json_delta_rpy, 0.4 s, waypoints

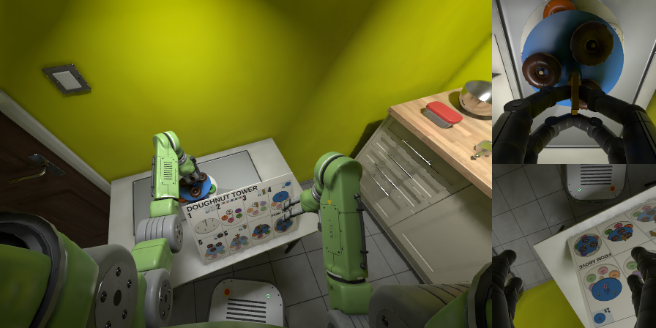R 347 -172 281, 0 0 -100, 0 100 0, 126, tips 18 -74 147, 18 74 147, -18 74 147, -18 -74 147. L 545 275 139, 10 -16 -98, 90 42 3, 0, tips 18 8 144, 18 -8 144, -18 -5 143, -18 5 143. Base. Camera 103 6 884, 58 5 -81, 8 -100 0

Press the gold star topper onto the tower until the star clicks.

{"right": {"position": {"x": 0.1, "y": 0.0, "z": 0.1}, "rotation": {"roll": 0.0, "pitch": 0.1, "yaw": 0.0}, "thumb": {"thumb_x": 0.0, "thumb_y": 0.1, "thumb_z": 0.0}, "index": {"index_x": 0.0, "index_y": -0.1, "index_z": 0.0}, "middle": {"middle_x": 0.0, "middle_y": -0.1, "middle_z": 0.0}, "ring": {"ring_x": 0.0, "ring_y": 0.1, "ring_z": 0.0}}, "left": {"position": {"x": -0.4, "y": -1.4, "z": -8.8}, "rotation": {"roll": -0.3, "pitch": 0.1, "yaw": -0.1}, "thumb": {"thumb_x": 0.0, "thumb_y": -26.0, "thumb_z": -16.0}, "index": {"index_x": 0.0, "index_y": 37.0, "index_z": -26.0}, "middle": {"middle_x": 0.0, "middle_y": 33.0, "middle_z": -24.0}, "ring": {"ring_x": 0.0, "ring_y": -33.0, "ring_z": -24.0}}, "base": {"forward": 0.0, "left": 0.1, "turn_left": 0.0}}
